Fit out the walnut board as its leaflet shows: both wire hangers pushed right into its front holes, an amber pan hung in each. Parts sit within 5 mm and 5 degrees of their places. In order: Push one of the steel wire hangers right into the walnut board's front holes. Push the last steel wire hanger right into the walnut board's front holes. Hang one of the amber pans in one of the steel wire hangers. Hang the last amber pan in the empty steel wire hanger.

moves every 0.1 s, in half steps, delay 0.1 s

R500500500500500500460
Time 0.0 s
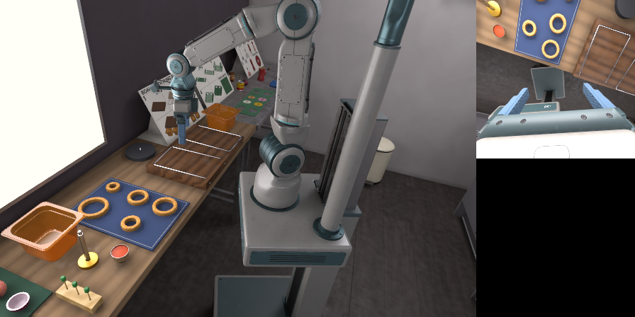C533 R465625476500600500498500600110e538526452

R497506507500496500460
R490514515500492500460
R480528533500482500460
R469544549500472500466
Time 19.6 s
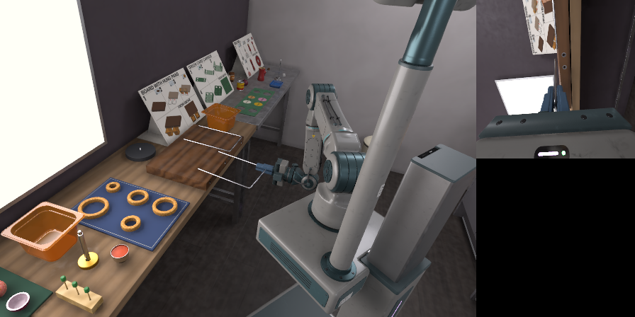C533 R537691527407500537500600498006e588604521

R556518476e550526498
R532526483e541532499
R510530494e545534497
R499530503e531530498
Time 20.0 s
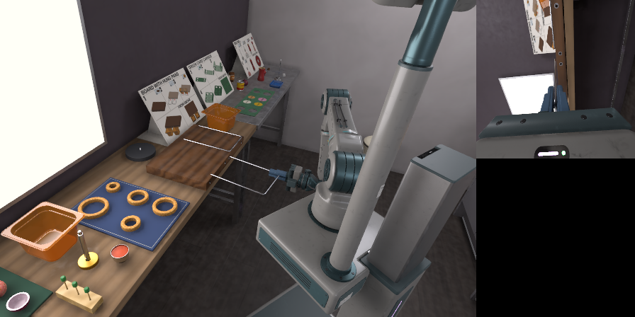C533 R548693522407500536499600498006e600608521

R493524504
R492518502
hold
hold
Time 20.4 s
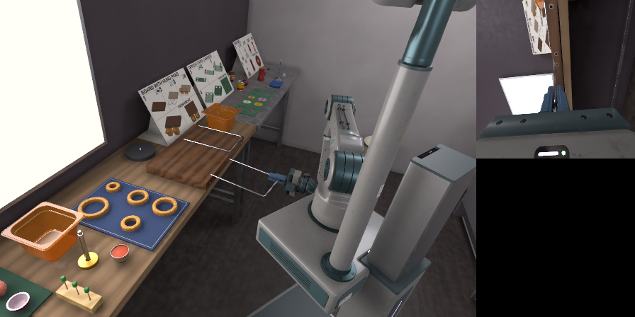C533 R548699523407498536498600498006e604614521

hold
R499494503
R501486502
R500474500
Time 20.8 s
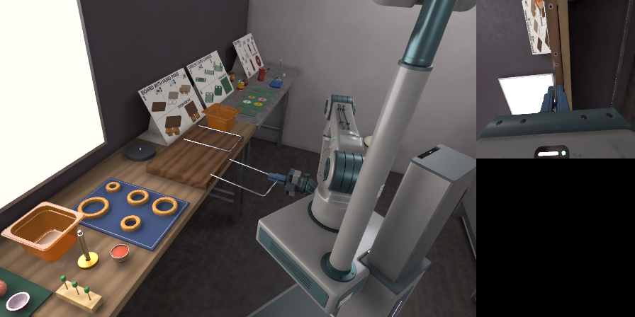C533 R548699523407499536498600498006e604614521

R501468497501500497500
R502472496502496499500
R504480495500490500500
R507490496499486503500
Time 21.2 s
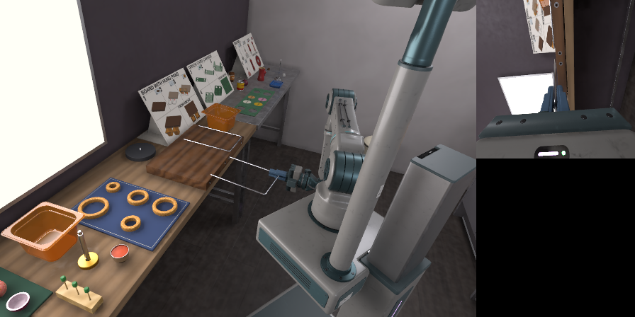C533 R549693522406500535500600499005e604607520

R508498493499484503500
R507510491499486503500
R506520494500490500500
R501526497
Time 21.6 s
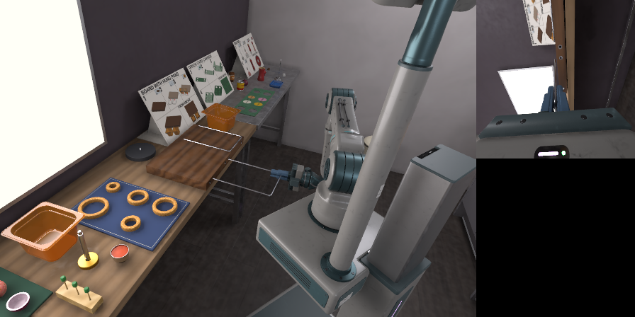C533 R550694521403500525499600498005e603606520

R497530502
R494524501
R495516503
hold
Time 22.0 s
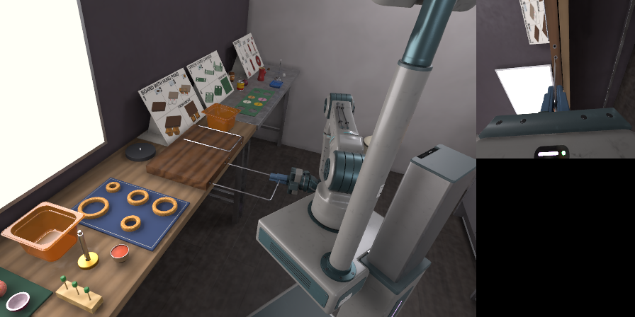C533 R550699521403500524500600499005e603612521

hold
hold
R497498502
R491498505498500501500
R487498505
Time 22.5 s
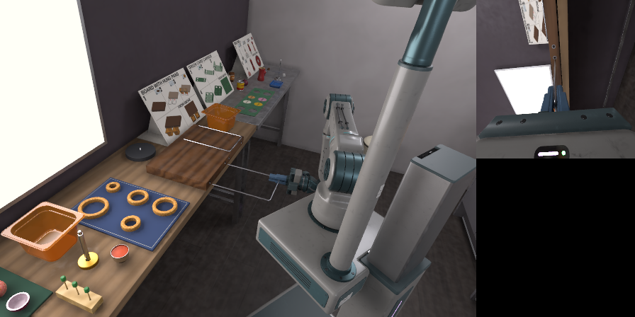C533 R549700522403500524500600498005e603612521

R485500507
R484500508498500501500
R484500508
R485498507
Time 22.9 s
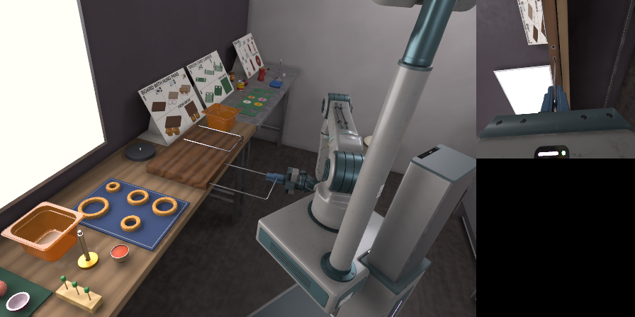C533 R546700523403500524500600497005e601612521

R483498506
hold
hold
R490498503
R496498500
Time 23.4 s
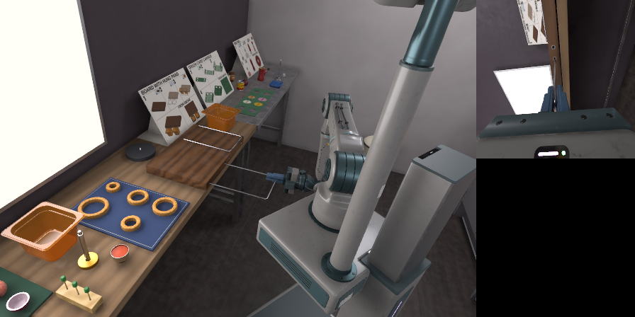C533 R546700523403501524500600497005e601612521

R502498499
R507498500
R509498499
hold
